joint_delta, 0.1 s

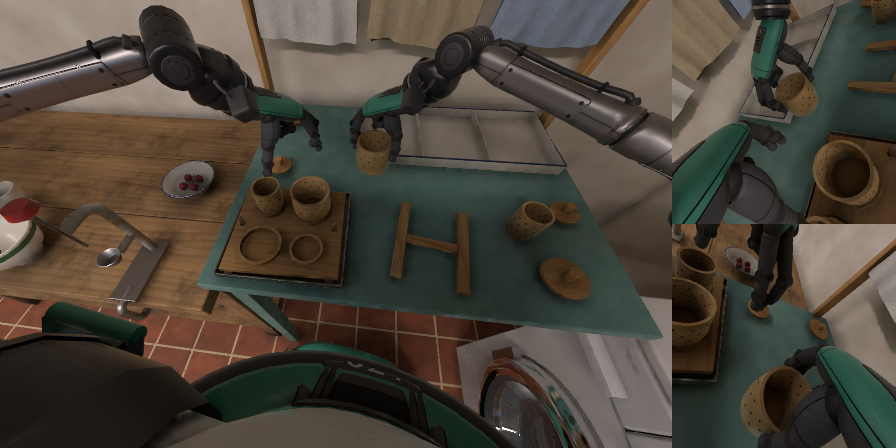R joints 84 24 -78 84 86 -60 -12, 531 49 95, 0 0 -100, 37 93 0, 70, tips 16 4 125, 23 88 125, 6 89 125, -10 42 56, -22 42 51. L joints 87 78 -79 129 79 -59 20, 430 192 132, 0 0 -100, -83 56 0, 96, tips 15 8 124, 24 -103 125, 6 -103 125, -10 -40 66, -21 -39 60. Torso joints 281. Base. Head 14 52. Camera 110 19 433, 53 15 -83, 25 -97 -2

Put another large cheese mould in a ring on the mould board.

R521499513517506475524485t501512500i499493500m500494499r499500501l501500500 L497501507441517502465501t500500500i500500500m500500500r500500499l500500500 B500500500 E500500
